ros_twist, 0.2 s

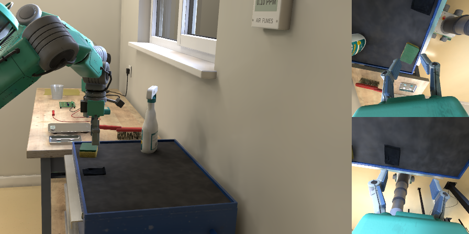R 431 -39 1110, 0 0 -100, -5 -100 0, 92. L 445 192 1139, 0 0 -100, -89 -46 0, 46. Base. Camera 300 -1352 1506, 28 93 -23, 96 -28 6

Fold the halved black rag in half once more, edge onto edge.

finished: true
